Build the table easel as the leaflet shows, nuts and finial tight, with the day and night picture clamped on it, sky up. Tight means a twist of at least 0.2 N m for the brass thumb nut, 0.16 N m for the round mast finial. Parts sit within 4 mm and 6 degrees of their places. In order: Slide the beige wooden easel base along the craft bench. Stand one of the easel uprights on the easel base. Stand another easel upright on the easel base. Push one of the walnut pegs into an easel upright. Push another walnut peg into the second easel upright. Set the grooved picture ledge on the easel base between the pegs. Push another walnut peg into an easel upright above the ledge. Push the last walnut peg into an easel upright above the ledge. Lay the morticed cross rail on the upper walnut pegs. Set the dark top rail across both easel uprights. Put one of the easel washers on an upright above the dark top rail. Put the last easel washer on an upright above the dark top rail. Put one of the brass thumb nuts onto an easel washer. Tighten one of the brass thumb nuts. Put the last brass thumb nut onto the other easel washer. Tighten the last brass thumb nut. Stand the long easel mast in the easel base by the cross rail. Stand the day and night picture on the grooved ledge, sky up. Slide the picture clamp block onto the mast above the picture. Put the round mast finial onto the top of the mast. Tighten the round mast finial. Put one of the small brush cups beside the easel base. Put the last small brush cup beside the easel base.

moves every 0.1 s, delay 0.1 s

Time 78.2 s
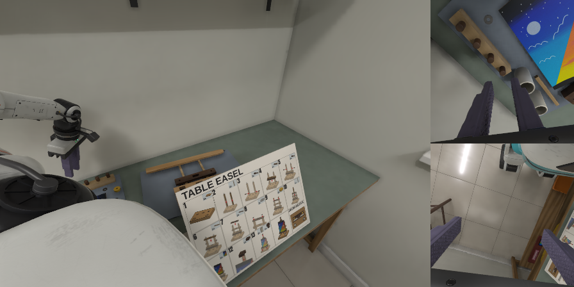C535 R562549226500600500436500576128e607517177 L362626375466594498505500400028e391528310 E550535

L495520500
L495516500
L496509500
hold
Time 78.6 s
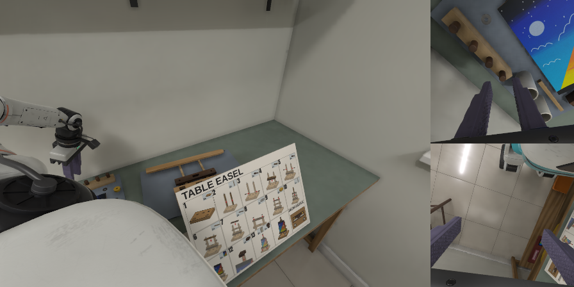C535 R562549226500600500436500576128e607517177 L360634374466594498504500400032e392531312 E550535

hold
hold
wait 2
L497508498
L493517497
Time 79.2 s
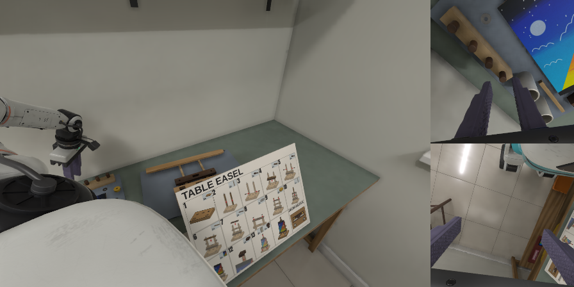C535 R562549226500600500436500576128e607517177 L360634374466594498504500400032e392531312 E550535

L492520499
L493519500
L494517500
L495514500
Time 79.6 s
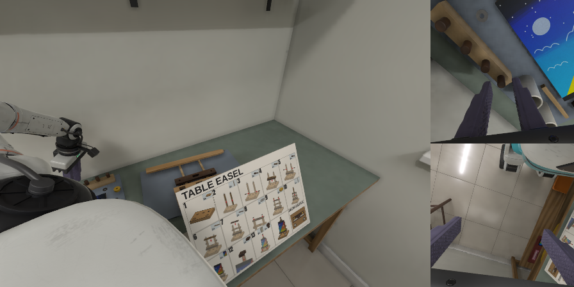C535 R562549226500600500436500576128e607517177 L357642374466594498504500400032e393535315 E550535

L497507500
hold
hold
L500500499500500500468
hold
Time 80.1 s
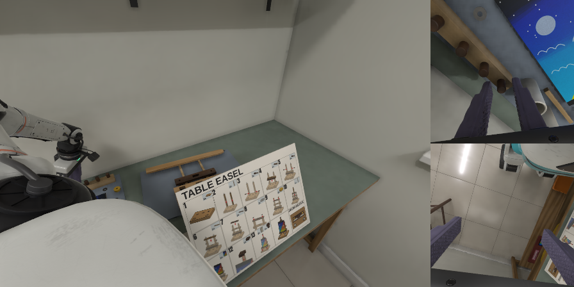C535 R562549226500600500436500576128e607517177 L355646374466594498504500400032e394537317 E550535

L499500500
hold
hold
hold
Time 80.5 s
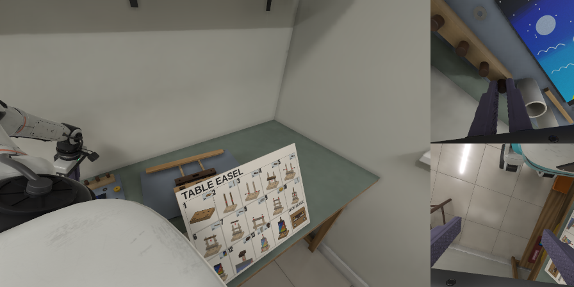C535 R562549226500600500436500576128e607517177 L355646374466594499504500400013e394537317 E550535

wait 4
L500500499
hold
hold
L500489499
L500477499e493491487
L500469499
L503467499500500499500
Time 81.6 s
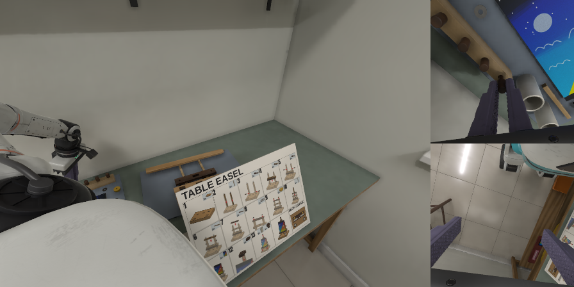C535 R562549226500600500436500576128e607517177 L355641373466594498504500400013e393535314 E550535

L517469495498502491500
L534474490495505482500
L550484484493507474500
L561494480492509469500e491512487
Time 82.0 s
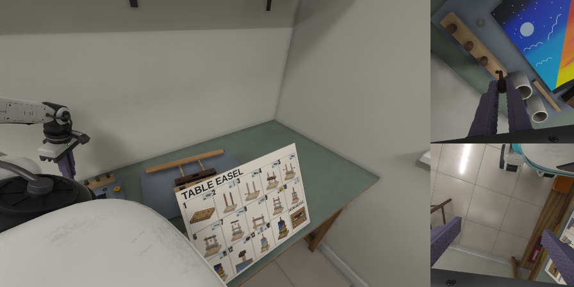C535 R562549226500600500436500576128e607517177 L363628371478598497500497400013e389529307 E550535

L565498480492510466500
L563497480492509467500
L550496484493507474500
L535497489495505482500
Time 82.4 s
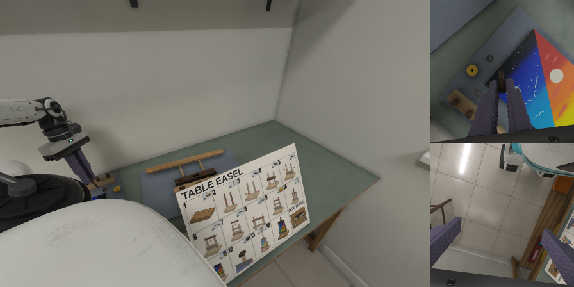C535 R562549226500600500436500576128e607517177 L389625362523596485483489402013e387535303 E550535

L518499495497503490500
L506500499
L501500500500500499500
hold
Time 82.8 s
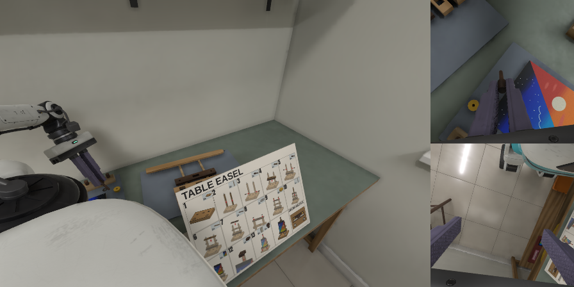C535 R562549226500600500436500576128e607517177 L398624359538590479476488404013e387538304 E550535

hold
B500500505
B500500513
B500500523
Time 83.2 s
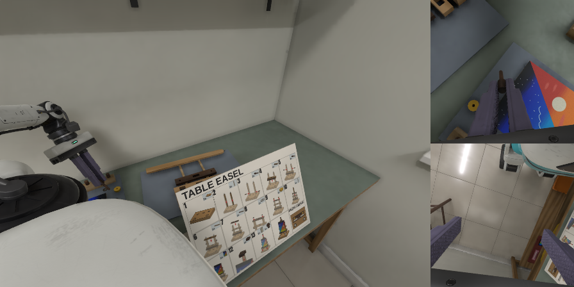C535 R562549226500600500436500576128e607517177 L398624359539590479476488404013e387538304 E550535

L499500499 B500500532
B500500541
B500500548
R500500501 B500500555
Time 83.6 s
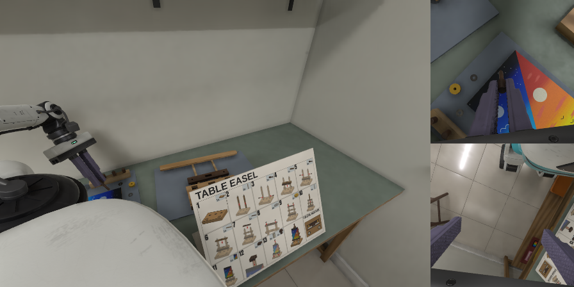C535 R562549226500600500436500576128e607517177 L398624359539590480476488404013e386538304 E550535

L499501500 B500500562
B500500568
L499500500500499500500 B500500572
B500500576
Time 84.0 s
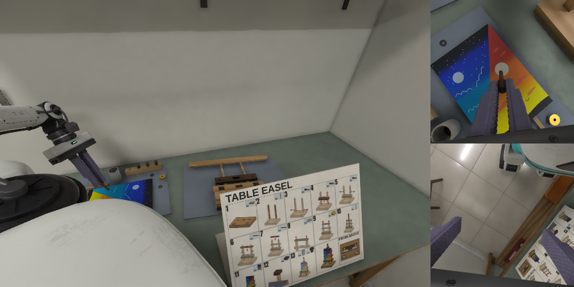C535 R562549227500600500436500576128e607517177 L398625359539590480476488404013e386538304 E550535

B500500578
B500500580
B500500580
B500500579
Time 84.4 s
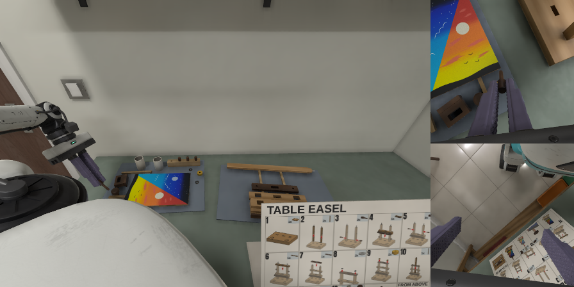C535 R562549227500600500436500576128e607517177 L398625359539590480477488403013e386538304 E550535

B500500576
B500500573
B500500570
B500500565
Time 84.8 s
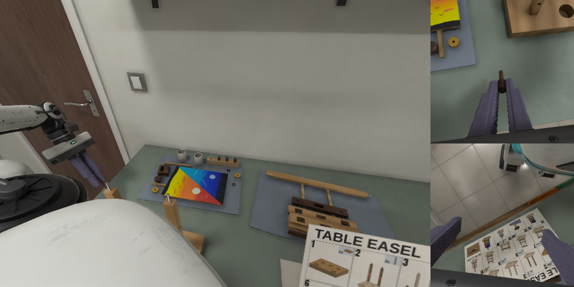C535 R562549227500600500436500576128e607517177 L398625359539590480477488403013e386538304 E550535

B500500558
L501500500 B500500551
B500500543
B500500535
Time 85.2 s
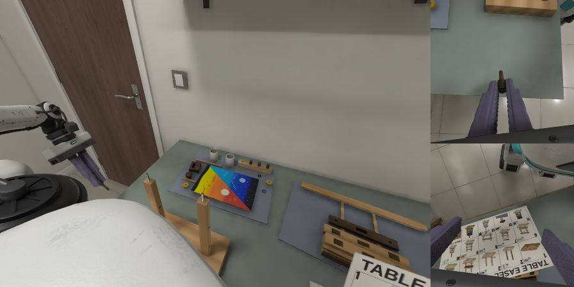C535 R562549227500600500436500576128e607517177 L398625359539590480477488403013e386538304 E550535

L501500500 B500500526
R500500499 B500500517
L501500501500501500500 B500500507
hold
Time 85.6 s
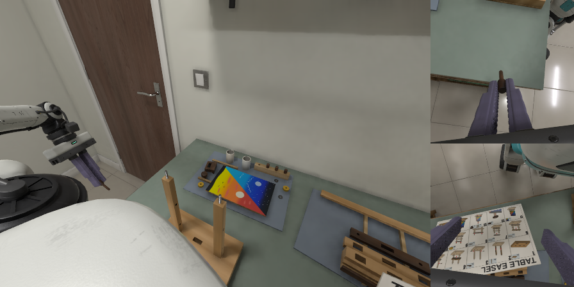C535 R562549226500600500436500576128e607517177 L398625359539590480477488403013e386538304 E550535

hold
hold
hold
E495502
E475509
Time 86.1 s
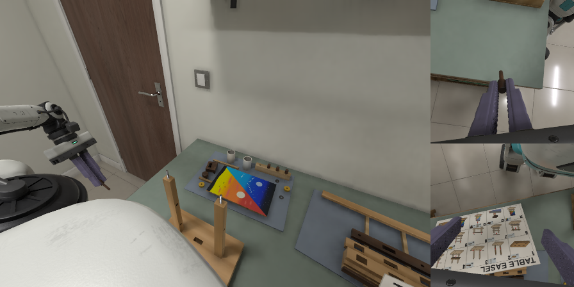C535 R562549226500600500435500576128e607517177 L398625359539590480476488404013e387538304 E550535

E443521
E411533
E390541
E386543
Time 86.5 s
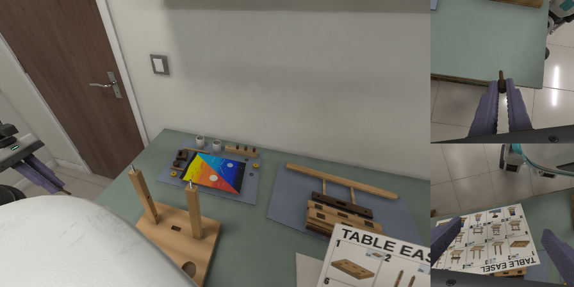C541 R561547243500600500418500557128e617515207 L369623329543590490502488401013e371536273 E535541

E400538
E430526
hold
hold
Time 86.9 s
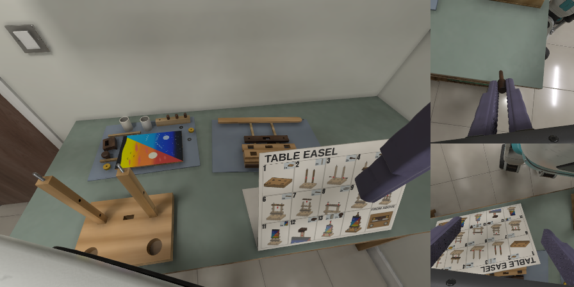C549 R551544267500600500402500520128e616512256 L340620270543590508541488410013e365533219 E512549

hold
hold
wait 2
L502501501501500500500
L512505507504498500500
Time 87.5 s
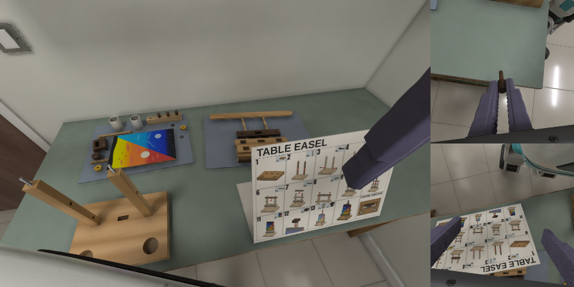C550 R550544269500600500401500517128e616512260 L339620265543590509544488411013e365533215 E510550

L523511513509496501500
L534517519514494501500
L543520523517493500500
L548521525519494497500
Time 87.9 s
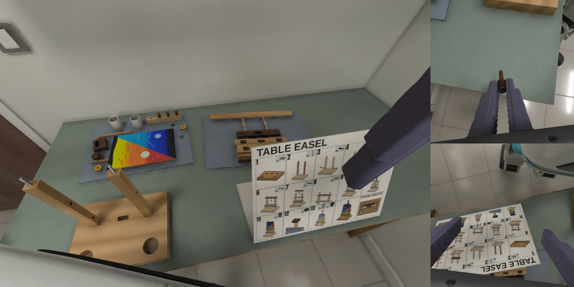C550 R550544269500600500401500517128e616512260 L348624270541588523549500413013e368534206 E510550

Re500500500 L548520522520497493500e514531472
L544518513517505483500e507545490
L541515506513514475500
L541508508507521471500
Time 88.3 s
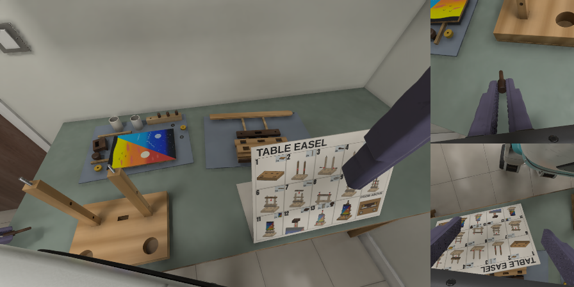C550 R550544269500600500401500517128e615512260 L368633279551573546552517416013e373547196 E510550

L541500511501523473500
L533495511499519481500e490525546
L526495509498513488500e505536522
L524497507498510491500e515547511
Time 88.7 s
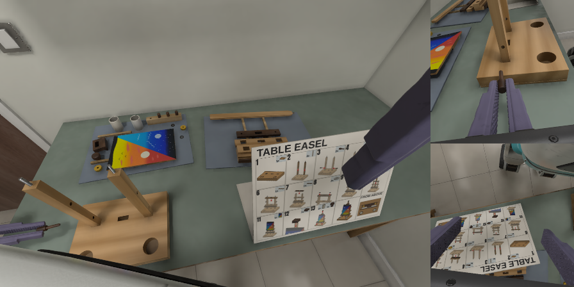C550 R550544269500600500401500517128e616512259 L385634283585544529529506405013e368562215 E510550

L523499507498507493500e516541509
L523500507499504496500e511523503
L519499505499502498500e506510498
L509499502
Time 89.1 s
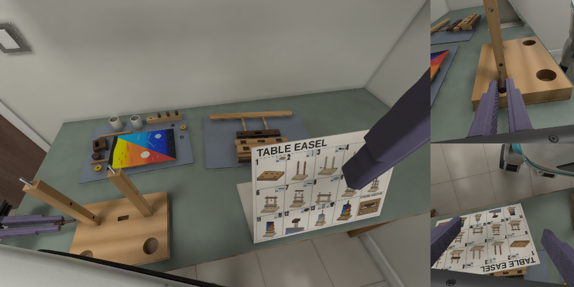C550 R550544269500600500401500517128e616512259 L396633286592535518519501402013e374578219 E510550

hold
hold
hold
hold
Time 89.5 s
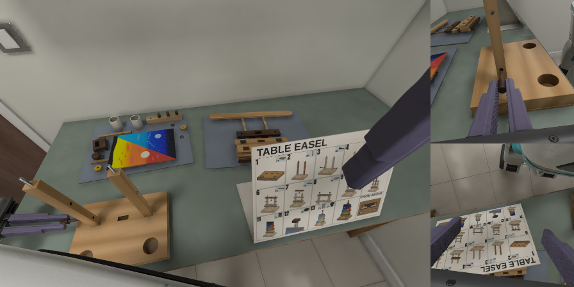C550 R550544269500600500401500517128e616512260 L398633287592534517518500402013e374579219 E510550

L500500501
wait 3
L500501500
L502501499501500500500
L503501499501499500500
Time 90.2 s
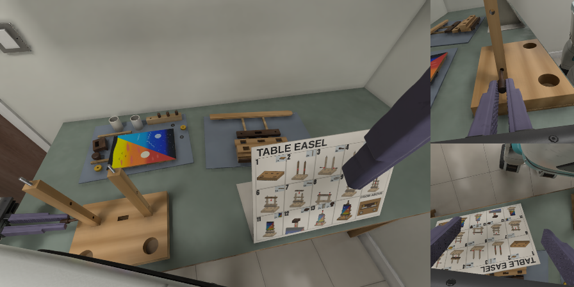C550 R550544269500600500401500517128e616512260 L398633287592534517518500402013e374579219 E510550

L504501500
L505500501
L506500501
L506500501
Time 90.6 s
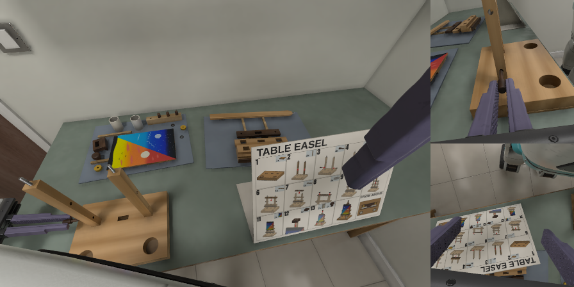C550 R550544269500600500401500517128e616512260 L400633287592534518519501402013e375579217 E510550

L505500500
L505500500
L505500501
L505500502
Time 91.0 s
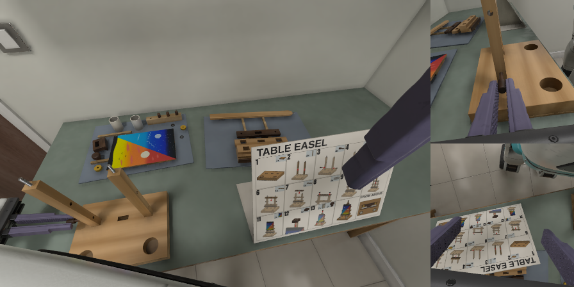C550 R550544269500600500401500517128e616512260 L402634287592534518519501402013e375580216 E510550

L505500502
L505500501
L505500501
L506500501
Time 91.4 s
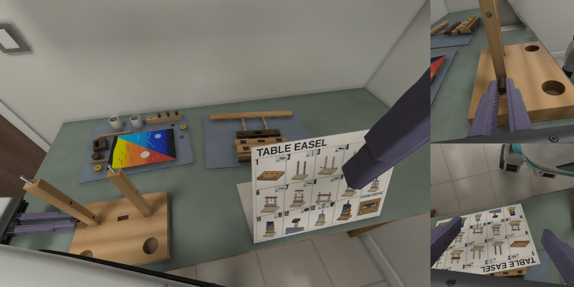C550 R550544269500600500401500517128e616512260 L405634288592534518519501402013e376580216 E510550

L506500501
L505500501
L505500501
L504500500
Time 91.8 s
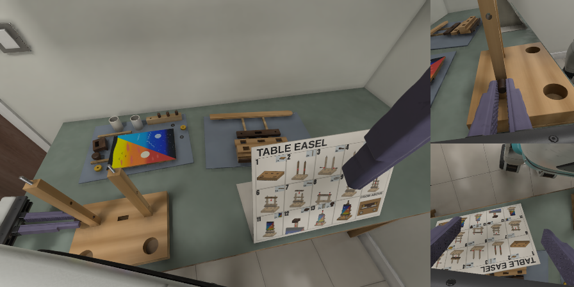C550 R550544269500600500401500517128e616512260 L407634288592534518519501402013e376580215 E510550

L502500500
hold
hold
L501500500500500500515
L501500500500500500511
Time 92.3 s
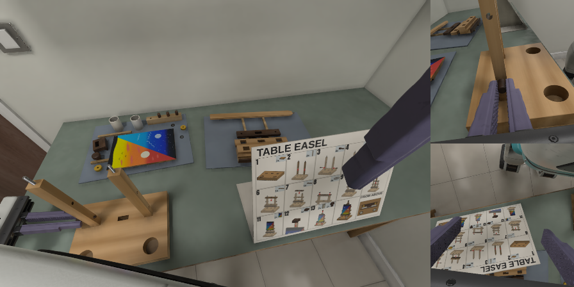C550 R550544269500600500401500517128e616512260 L408634288592534518519501402013e376580215 E510550

hold
hold
hold
hold
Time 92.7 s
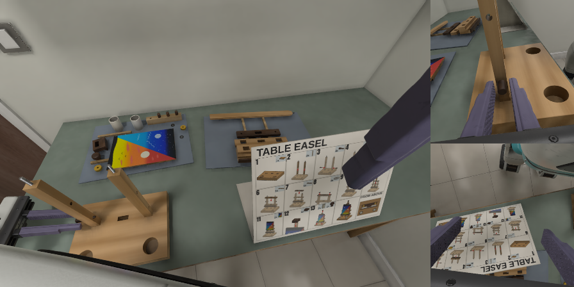C550 R550544269500600500401500517128e616512260 L408634288592534518519501402024e376580214 E510550

hold
hold
hold
hold
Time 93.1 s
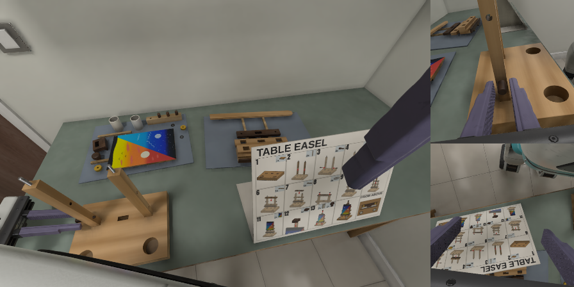C550 R550544269500600500401500517128e616512260 L408634288592534518519501402024e376580214 E510550

L498499500
L489496498
L478492496
L472490494
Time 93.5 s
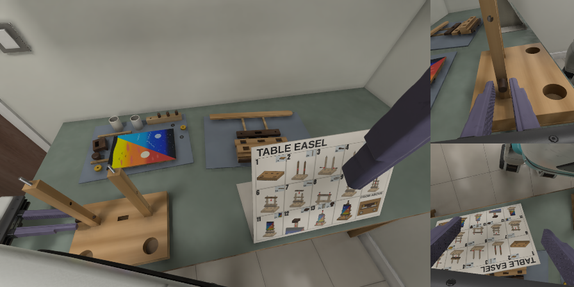C550 R550544269500600500401500517128e616512260 L405632288592534518519501402024e376580215 E510550

L471489497500500502505
L476487511502499510500e493488502
L482485528505497519500e493484497
L491486541507496527500e493482494
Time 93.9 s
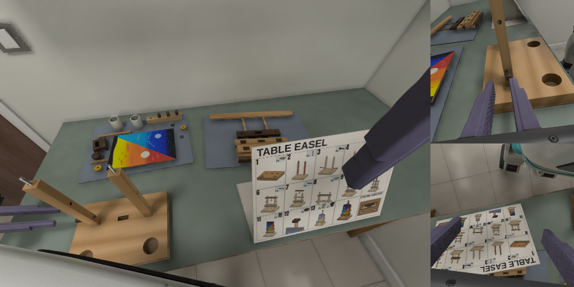C550 R550544269500600500401500517128e616512260 L393627290588543521520505402024e373575217 E510550

L499487550508495532500e493482496
L502487554508495534500e492482502
L502487555508495534500e489478512
L504487554508496534500e487475524
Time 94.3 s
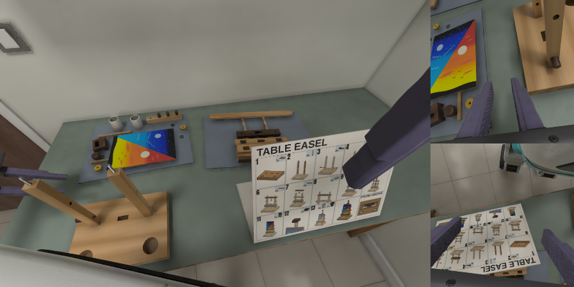C550 R550544269500600500401500517128e615512260 L392621312556576532519526405029e369567216 E510550

L507488553507498534500e486472539
L510490553506499534500
L514493552505501534500
L518495551503503533500
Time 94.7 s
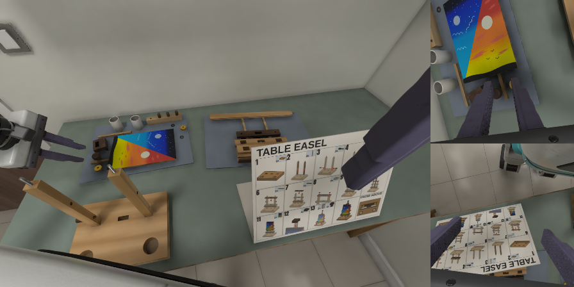C550 R550544269500600500401500517128e616512260 L396617336512591541503541409029e363554233 E510550

L522497550501505532500e520459594
L525498550500507529500e534471589
L527497551500510525500e544481579
L528496552500512521500e549484566
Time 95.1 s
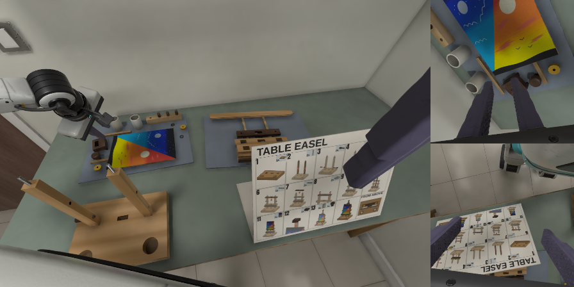C550 R550544269500600500401500517128e615512260 L406614358475587543476537410029e371536272 E510550

L531499551499514518500e552491556
L535503548498515518500
L538508543498515518500
L541515537498514519500
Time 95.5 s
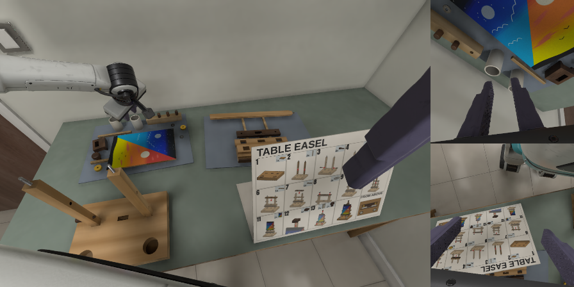C550 R550544269500600500401500517128e615512260 L422615380461579548448524418029e394532298 E510550

L543520531498513520500
L539524529499512519500
L530527528499510516500
L512524523500507510500
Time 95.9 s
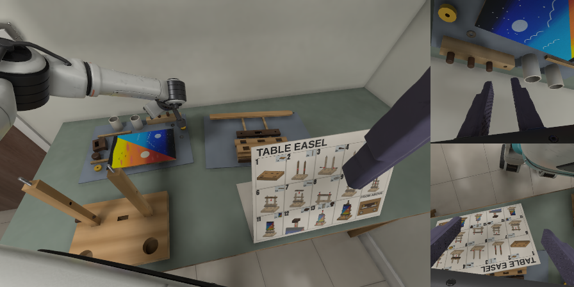C550 R550544269500600500401500517128e615512260 L440625393450568554430505429029e423540312 E510550

L497518517500503504500
L492509510500501501500
L495503504
hold
